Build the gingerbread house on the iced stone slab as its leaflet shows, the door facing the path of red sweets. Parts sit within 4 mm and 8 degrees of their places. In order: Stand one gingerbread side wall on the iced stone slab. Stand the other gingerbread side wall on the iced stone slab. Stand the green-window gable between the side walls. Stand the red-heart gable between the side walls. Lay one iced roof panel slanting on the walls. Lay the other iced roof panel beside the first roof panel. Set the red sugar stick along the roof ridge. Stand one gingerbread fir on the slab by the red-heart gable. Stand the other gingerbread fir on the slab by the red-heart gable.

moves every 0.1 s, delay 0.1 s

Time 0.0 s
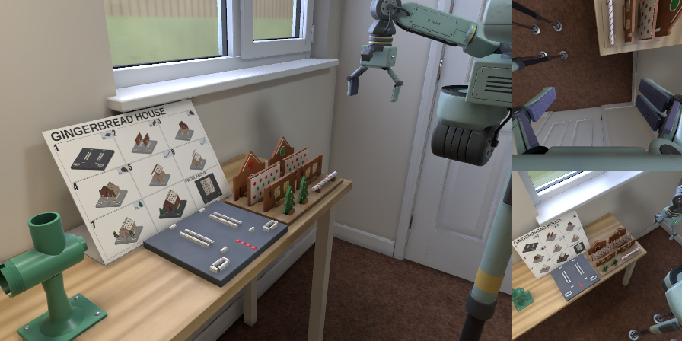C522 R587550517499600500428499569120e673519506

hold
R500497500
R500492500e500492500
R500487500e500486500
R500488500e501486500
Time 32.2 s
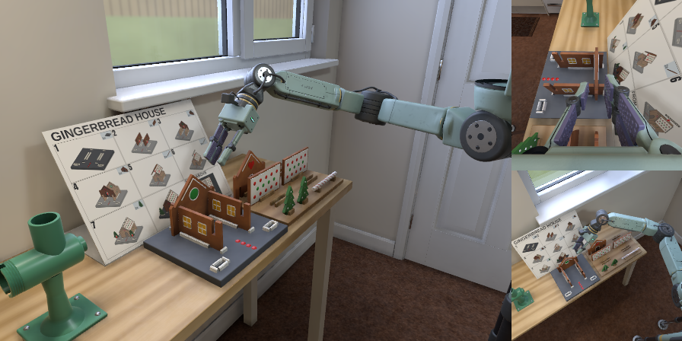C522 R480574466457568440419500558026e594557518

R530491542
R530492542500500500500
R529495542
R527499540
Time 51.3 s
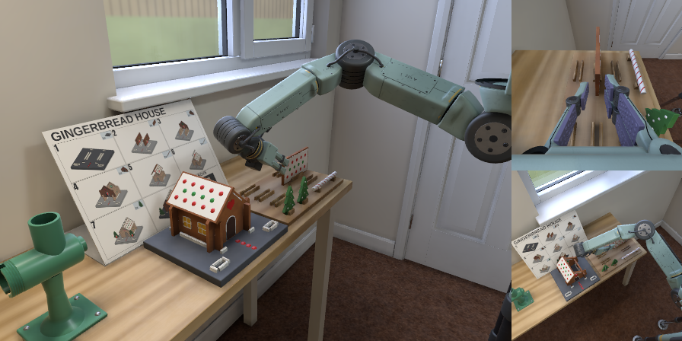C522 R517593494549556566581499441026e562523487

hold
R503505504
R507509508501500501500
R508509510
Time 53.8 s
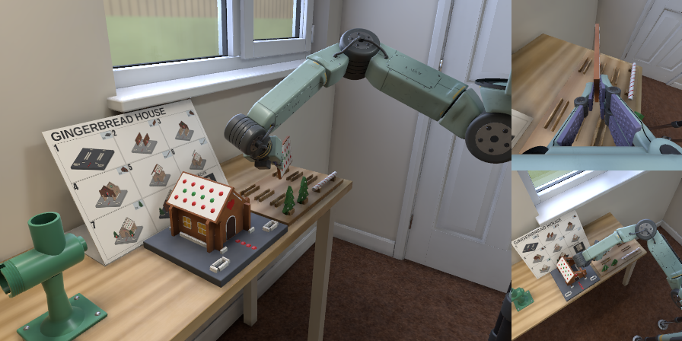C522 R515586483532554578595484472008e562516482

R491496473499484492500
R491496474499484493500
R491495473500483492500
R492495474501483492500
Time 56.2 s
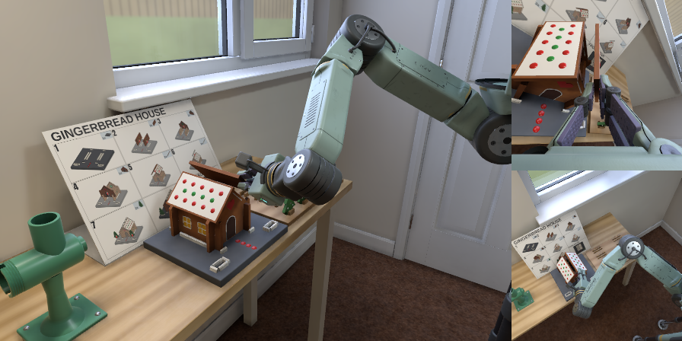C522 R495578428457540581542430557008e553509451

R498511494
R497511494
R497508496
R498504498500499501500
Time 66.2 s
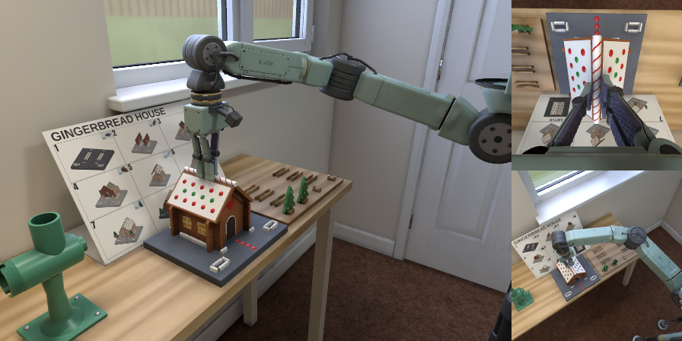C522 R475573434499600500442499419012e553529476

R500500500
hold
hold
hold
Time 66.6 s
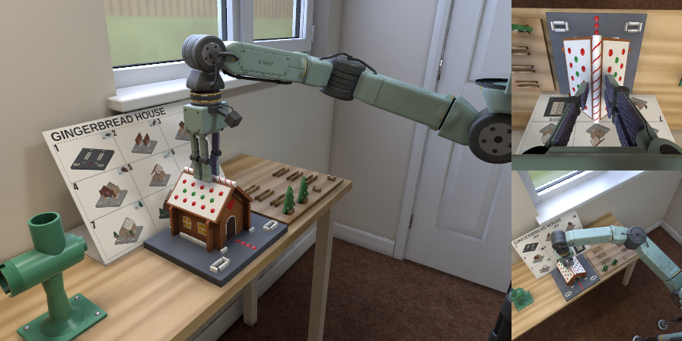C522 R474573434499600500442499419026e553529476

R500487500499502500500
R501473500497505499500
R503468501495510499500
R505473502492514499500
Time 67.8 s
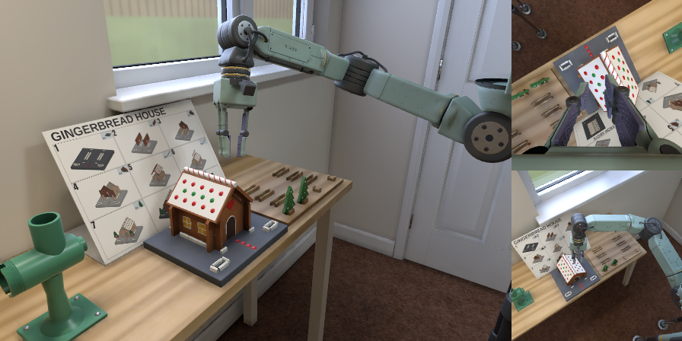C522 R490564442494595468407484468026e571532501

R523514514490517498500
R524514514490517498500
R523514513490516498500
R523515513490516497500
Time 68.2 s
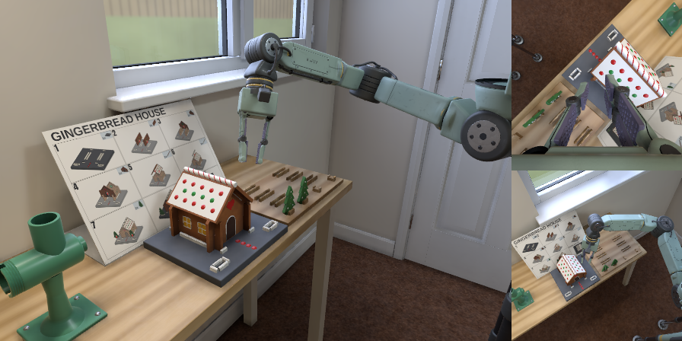C522 R500570448486589457402483495026e586540514

R523515514490516497500
R523514514490516498500
R524514514490517498500
R523514514490516498500
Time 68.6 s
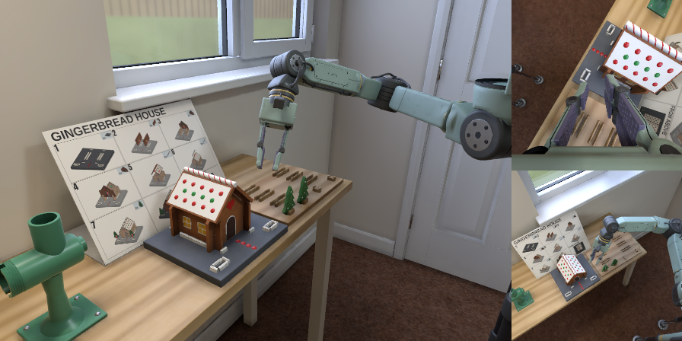C522 R511577453477583449403487522026e604549522

R522514514490516498500
R523515514490516498500
R523514514490517498500
R522513513491516498500
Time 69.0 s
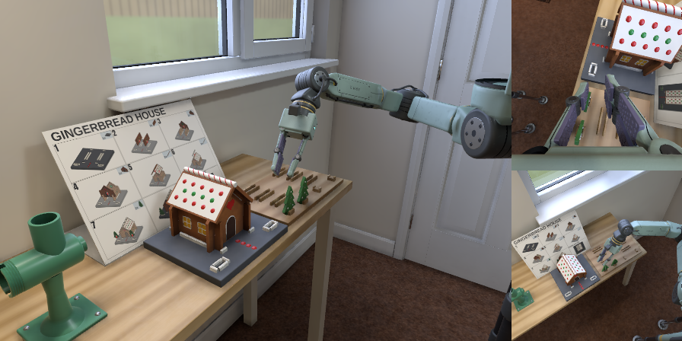C522 R521583459465575444412494547026e624559526

R518511511493513498500
R513508508495509499500
R507505504497504499500
hold
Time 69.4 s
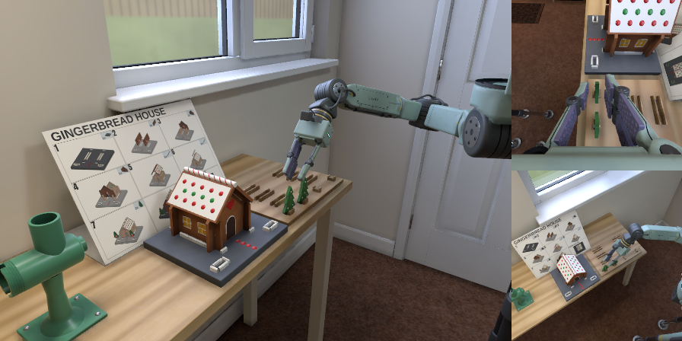C522 R527586463458571444420499560026e635564525

R500500500500500500500
hold
R500501500
R498508498
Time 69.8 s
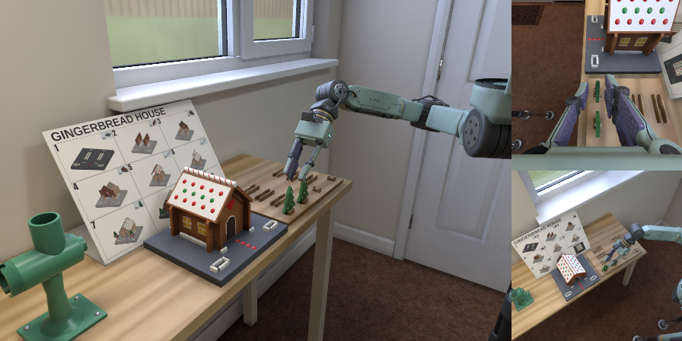C522 R527586463458571444420500560026e636564525

R495516496
R494519495
R494519495
R496517495
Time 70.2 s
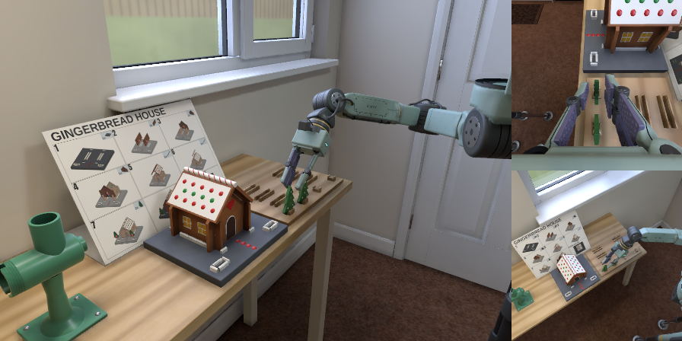C522 R524594461458571443420500560026e634568525

R497514495
R498508497
hold
hold
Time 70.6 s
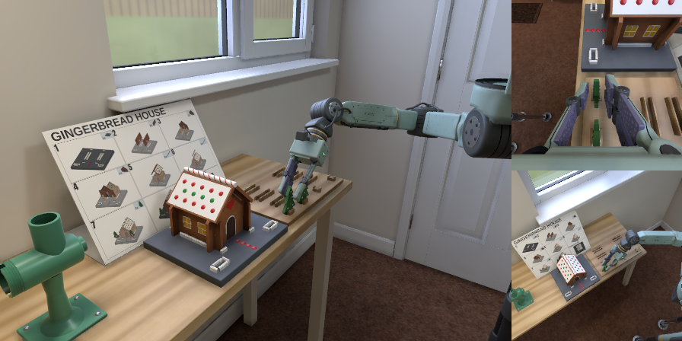C522 R523598459458571444420500560026e633570524

hold
hold
R500500500500500500482
hold
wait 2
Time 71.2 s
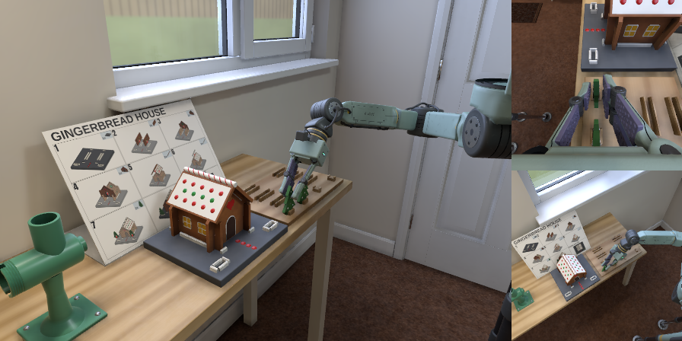C522 R523598459458571444420500560011e633570524

hold
hold
R500498500
R500487500
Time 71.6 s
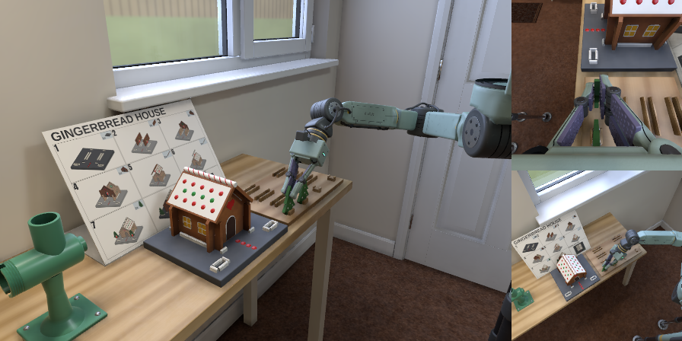C522 R523598459458571444420500560008e633570524

R499476498
R492474487
R484480474
R478493464500499500500
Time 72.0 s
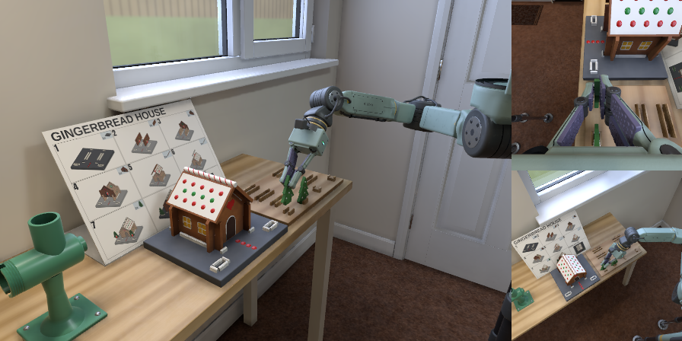C522 R520588454458571444420500560008e626563525

R477505462
R481509469
R486507477
R493504488
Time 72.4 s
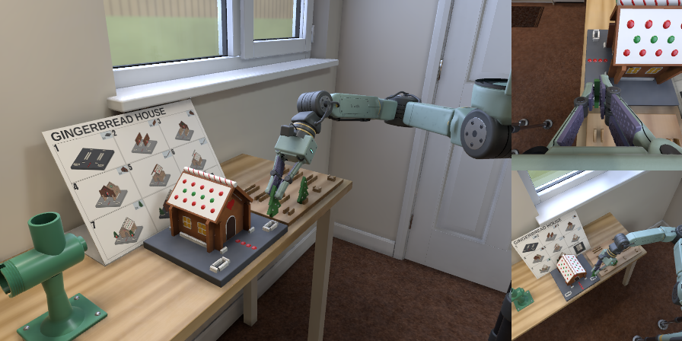C522 R512590441459571443419500559008e614561524

R498502495
hold
R500500500
hold
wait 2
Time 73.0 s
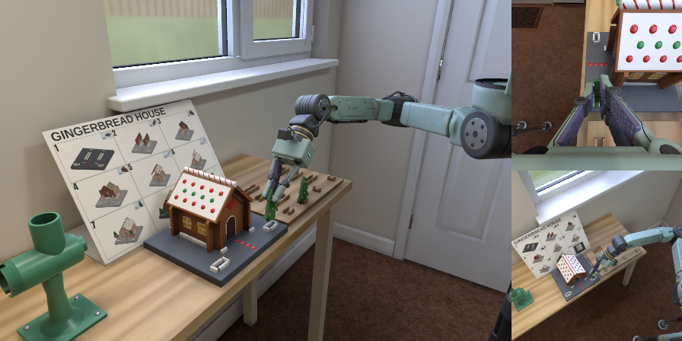C522 R511591439458571443419500559008e611561524

R500507500500499500500e500510499
R500513500e501513499
R500513500e502507500
R500510500
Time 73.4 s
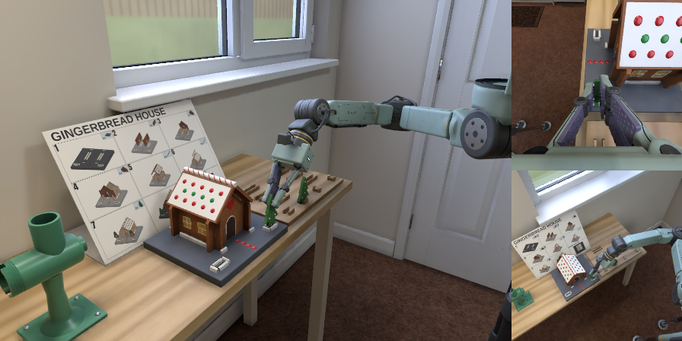C522 R511595439459571443419500558008e611564523

hold
R500502500
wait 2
R500500500500500500518
hold
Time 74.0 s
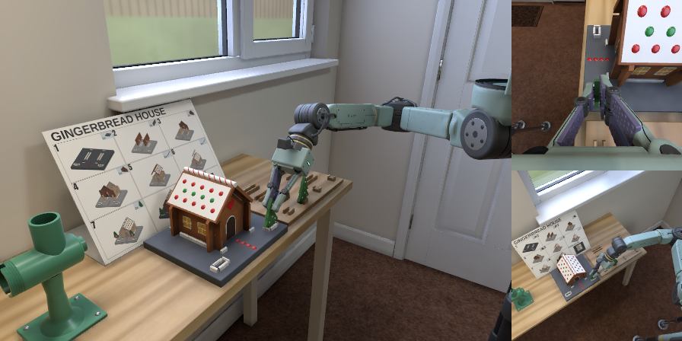C522 R511597439459571443419500558008e611565523

hold
hold
hold
hold
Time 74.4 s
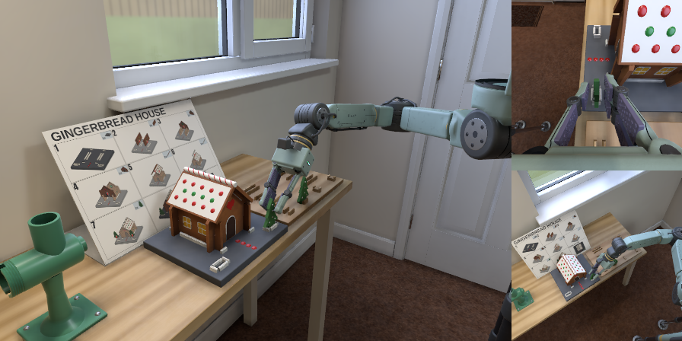C522 R511597439459571443419500558026e611565523

hold
hold
R503487505501500500500
R506476510503500499500
R509481512508500494500
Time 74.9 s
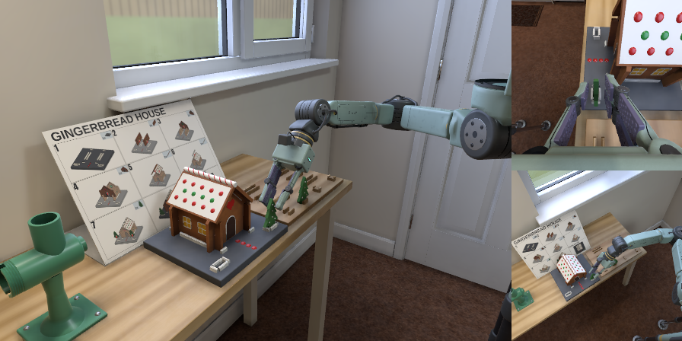C522 R512591441459572444419499558026e612561524

R509493513513500490500
R509500514515500489500
R509500515516500489500
R509500515516500489500
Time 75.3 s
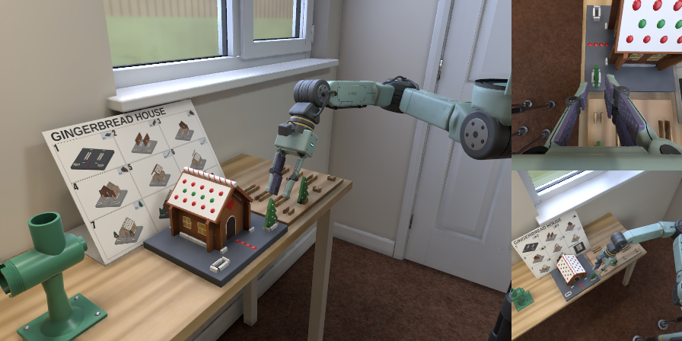C522 R516590447469586458419499558026e609549524

R509500515516500488500
R509500515517500488500
R509500515517500489500
R510500515516500489500
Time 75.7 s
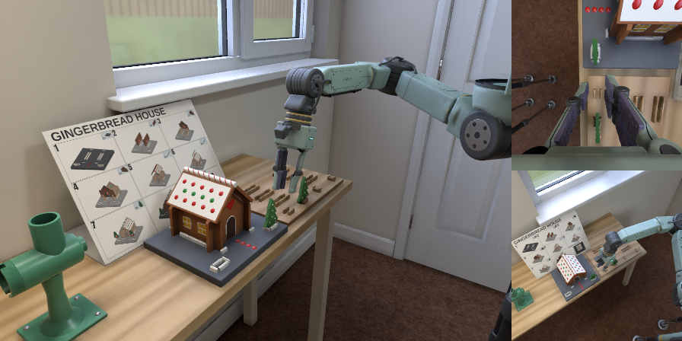C522 R520590454487598484419499558026e600531518

R510499515516500489500
R509499515516501489500
R509499515517501488500e478489485
R509499515516500488500e477499487
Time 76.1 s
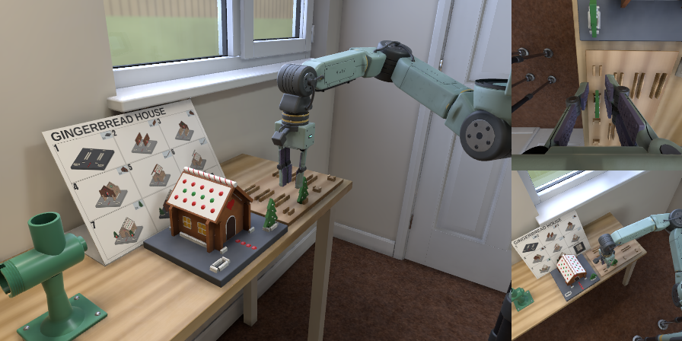C522 R525589460505600508419499559026e592522512

R509500514516500489500e479495486
R509499515517500489500e481489484
R509499514516500489500
R508499512513500490500
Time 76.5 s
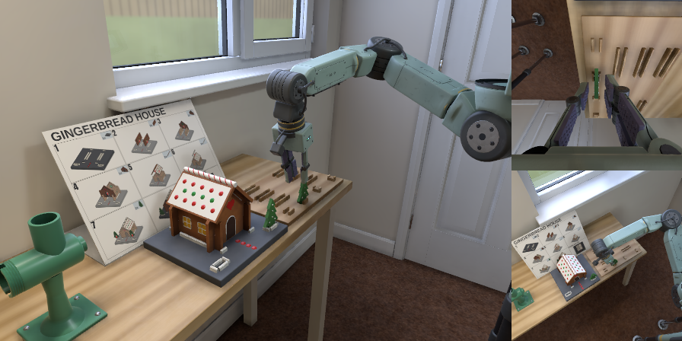C522 R529589467521593530419499559026e584519506

R506499508510500493500
R503499504
R501500501502500499500
hold
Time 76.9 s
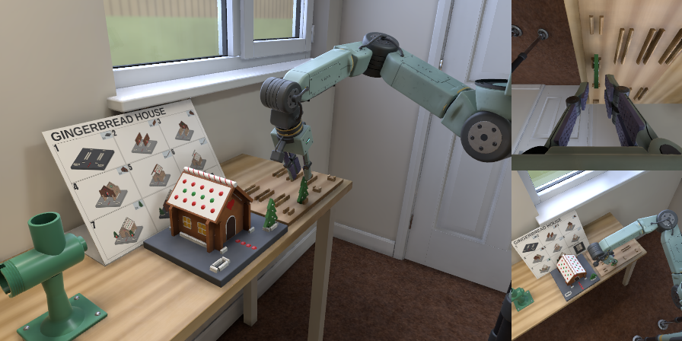C522 R530588469527588538419499559026e581518503

hold
R501512503
R503524505
R504528506
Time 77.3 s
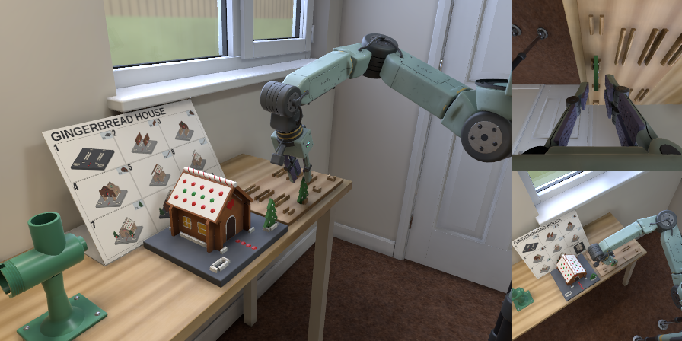C522 R531594470527588538419499559026e581520504

R504523504
R502512502499500500500
R501504501
hold
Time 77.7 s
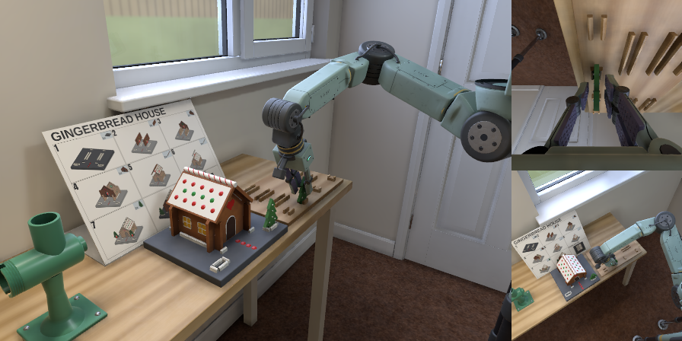C522 R532600471528588538419500559026e581523506

hold
R500500500500500500482
hold
hold
hold
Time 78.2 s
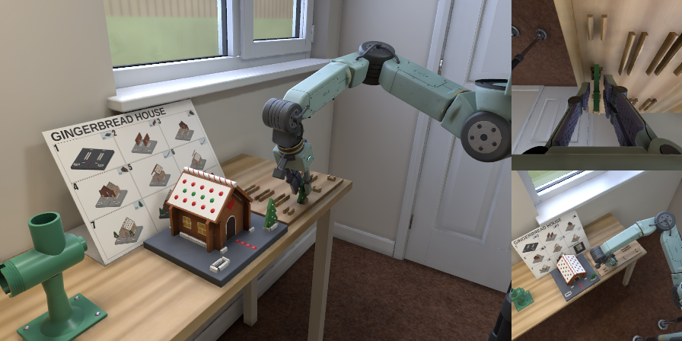C522 R532600471528588538419500559018e581523506

hold
hold
R500497500
R500487500
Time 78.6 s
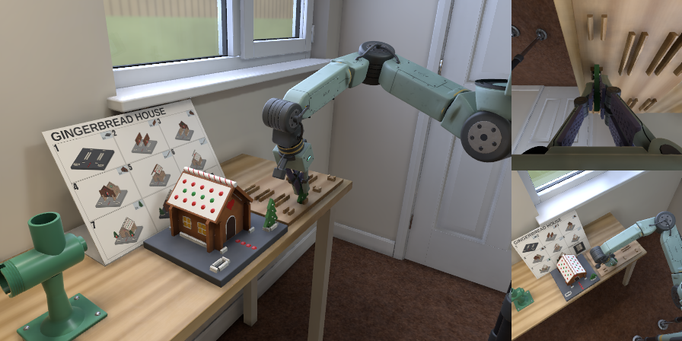C522 R532600471528588538419500559008e581523506

R503478497
R513481484
R521489469
R513495458
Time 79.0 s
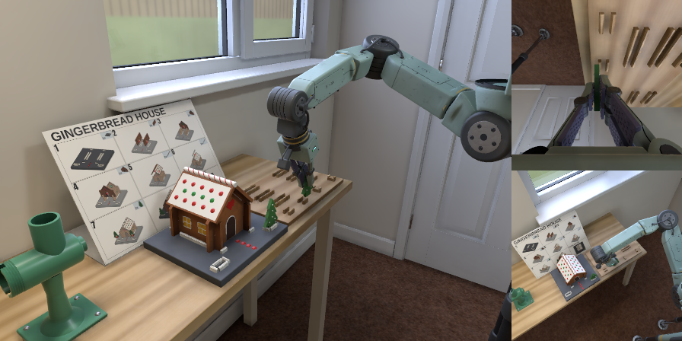C522 R537592464527589538419500559008e582519504

R497497454
R482498452
R474497455
R472497459
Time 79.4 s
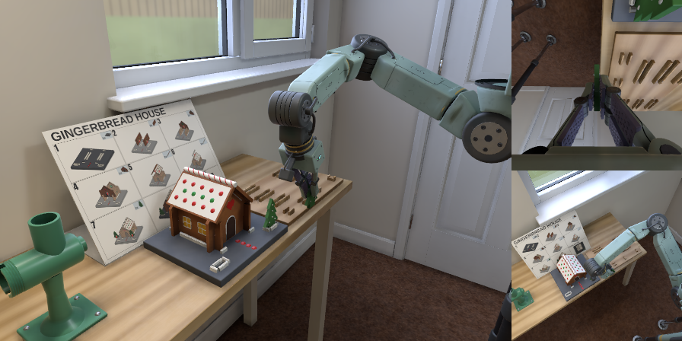C522 R532591447528588538419500559008e572519496

R471497458
R470497458
R469497458
R470497458
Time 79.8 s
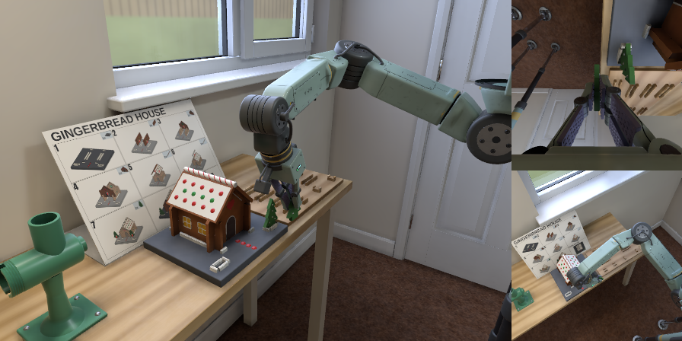C522 R519590429528588538419501559008e558522479

R470497458
R470498459500499501500
R470498460e486500447
R468498459e489501443
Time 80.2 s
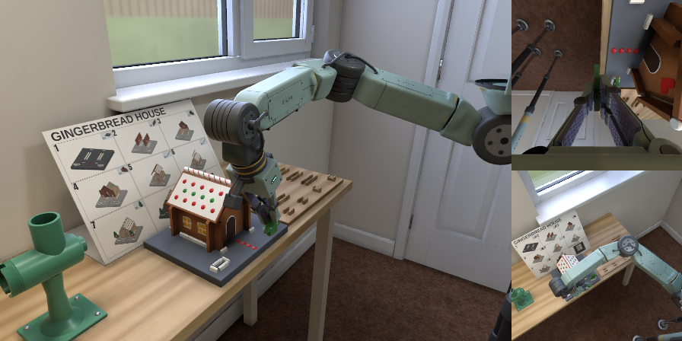C522 R506588411528588538419501559008e548526460

R466499463
R462506474e494515445
R459511485e497519444
R465511496
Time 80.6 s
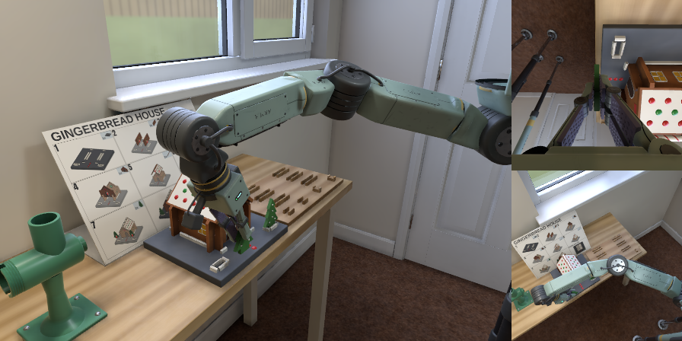C522 R490589397529588538419501559008e543529435

R476510505
R485507508
R493503505
R497501502
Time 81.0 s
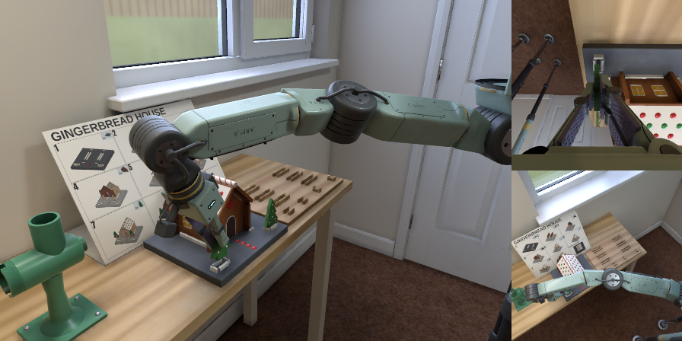C522 R482593398528588538419501559008e543537420

hold
hold
hold
hold
R500507500501500501500
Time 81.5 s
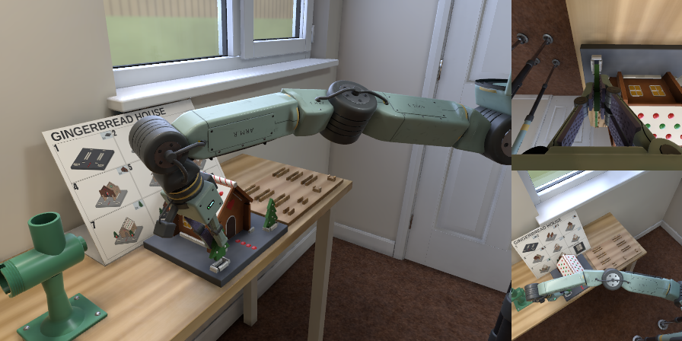C522 R481593399527588538419500559008e543537420

R500513499
R500513499
R500509500
R500505500
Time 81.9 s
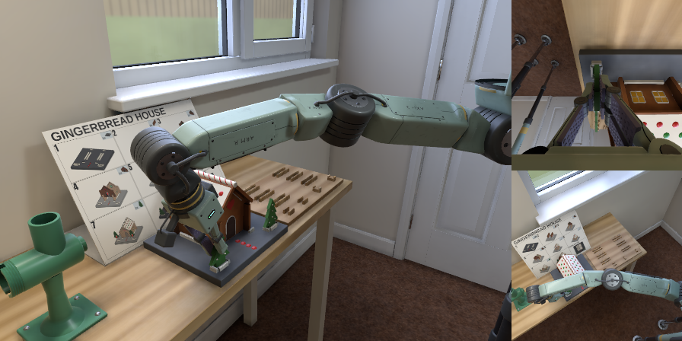C522 R481598398527588539419499559008e542539421

hold
R500501500
hold
R500500500500500500518
hold
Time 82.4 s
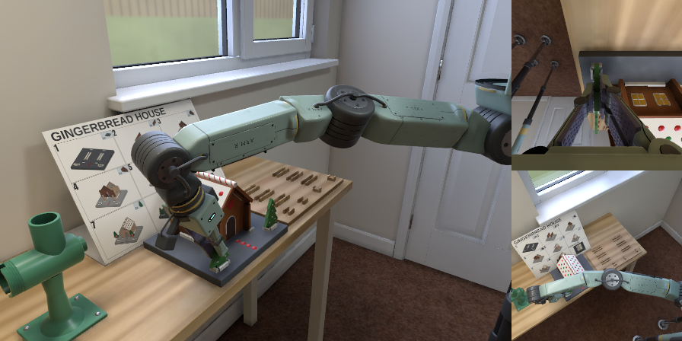C522 R481598398527588539419499559008e542540421

hold
hold
hold
hold
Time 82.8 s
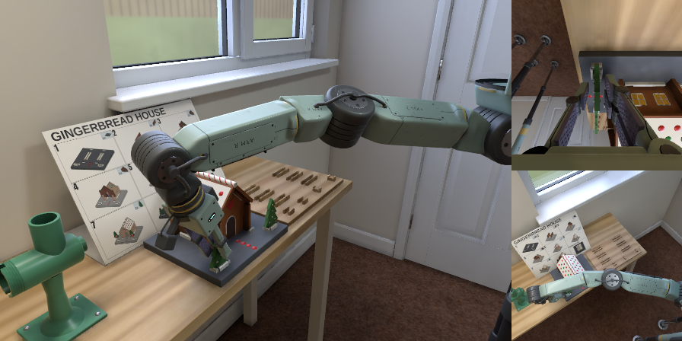C522 R481598398527588539419499559026e542540421

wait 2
R498488498
R498475495
R505465490
R514462485
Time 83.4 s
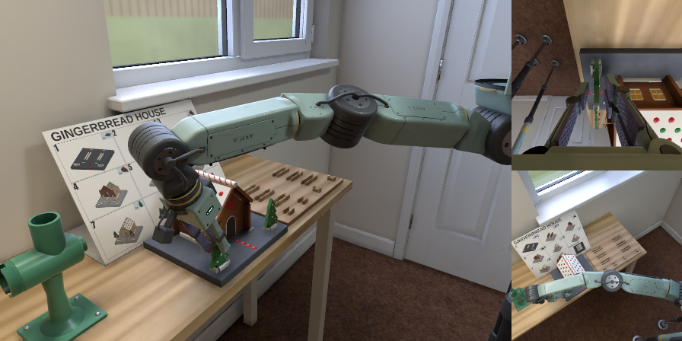C522 R481591397527588539419499559026e543536418

R522465479e507469502
R528469474e510466502
R531472472e510470499
R531475472e511475498
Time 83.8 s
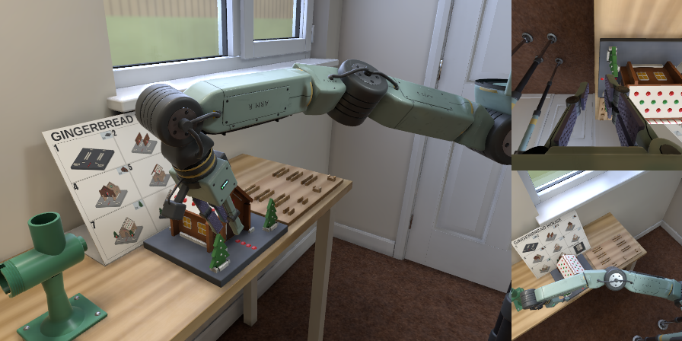C522 R491577387526588539419498558026e547523418

R526481478e509480496
R519486484e508485496
R510493491
R503498497
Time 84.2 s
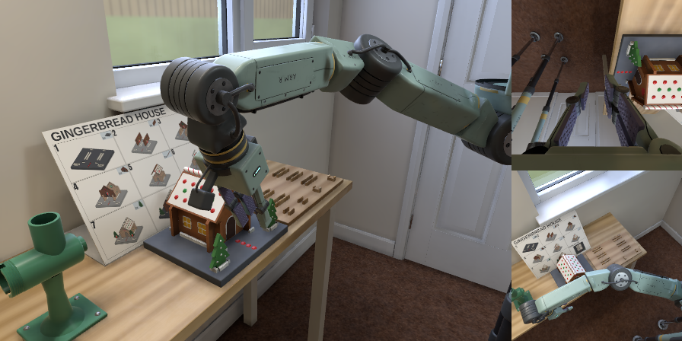C522 R500569378526588539419498558026e550516417

hold
hold
hold
hold
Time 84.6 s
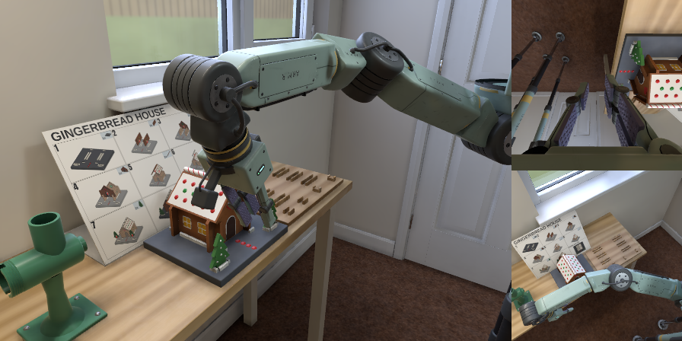C522 R501569378527588539419499559026e550516417

hold
hold
hold
hold
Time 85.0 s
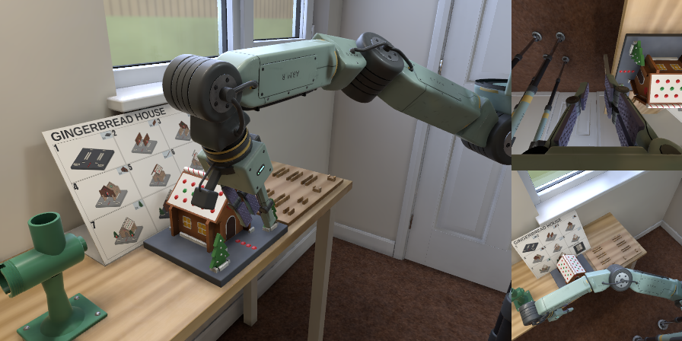C522 R501569378527588539419499559026e550516417

hold
hold
